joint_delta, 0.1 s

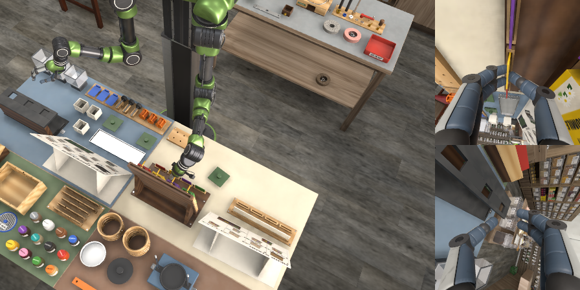R joints 40 -6 126 0 -100 0, 444 -526 1058, 66 -55 -50, 38 -32 86, 32, tips 0 -25 145, 12 23 146, -12 24 147. L joints 22 -4 97 32 -69 158, 463 272 861, -9 -35 -93, 100 -5 -8, 0, tips 0 8 144, 12 -7 146, -12 -6 146. Torso joints 726. Base. Camera 1132 732 2602, -46 -17 -87, -48 88 8

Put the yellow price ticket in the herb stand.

R500500500500500500501t500500500i500500500m500500500 L470489511448528517501t500491496i500509496m500509496 B500500500
